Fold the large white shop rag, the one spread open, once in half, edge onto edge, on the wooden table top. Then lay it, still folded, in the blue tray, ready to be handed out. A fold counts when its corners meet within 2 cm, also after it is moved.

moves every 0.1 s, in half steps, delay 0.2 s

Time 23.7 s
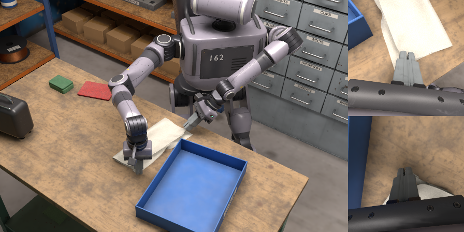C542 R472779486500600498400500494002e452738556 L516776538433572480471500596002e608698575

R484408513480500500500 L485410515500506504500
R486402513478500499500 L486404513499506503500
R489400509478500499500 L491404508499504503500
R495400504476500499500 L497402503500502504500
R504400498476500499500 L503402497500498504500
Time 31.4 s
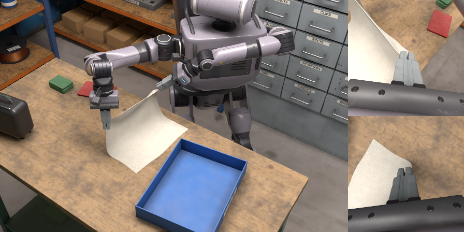C542 R444749511501596474400500494002e426732585 L489745563420560499499500600002e602700575

R540528466512500502500 L535530470501490491500e510480509
R542538465512498502500 L538538466501490491500e512490503
R541546463511498500500 L539544464501490493500
R538546466509500501500 L537546465500490496500
R535546470507500501500 L535546470500490496500
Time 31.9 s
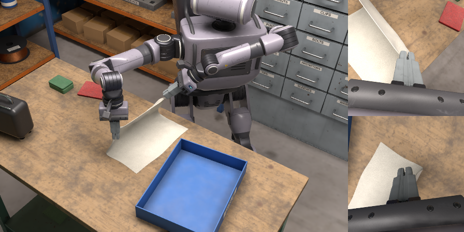C542 R453755503500599484400499493002e434733573 L496752557424565494492500600002e605697576

R528540475504500500500 L531542476500492496500
R524536479504500500500 L524536479500492496500e497494503
R521536482506500499500 L520534481500494496500e493494505
R521536482506500499500 L521534482500494496500e496500500
R521536482504498500500 L520536481500494496500
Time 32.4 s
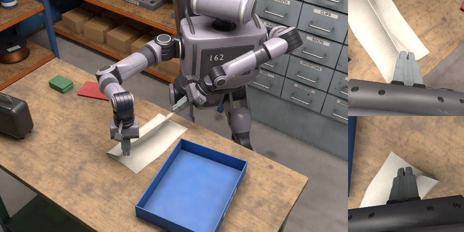C542 R462766495500600491400499493002e441736565 L505763549427567488483500599002e608698575

R519536483504498500500 L521536482500494496500
R517536484507500501500 L519536483500494496500
R517534484509500501500 L517536484502494495500
R516532487 L514532487500494496500
R511526491502500499500 L511526491501496497500
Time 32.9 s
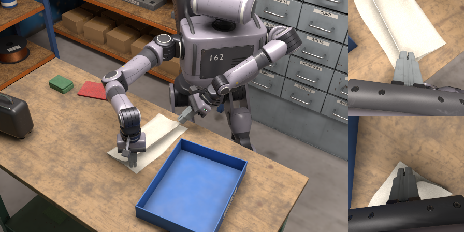C542 R467776490499600497400499492002e447738559 L510773544431570484478500597002e607699574

R505514496 L507514495
L503504497500498500500
L500500500
R500500500
hold
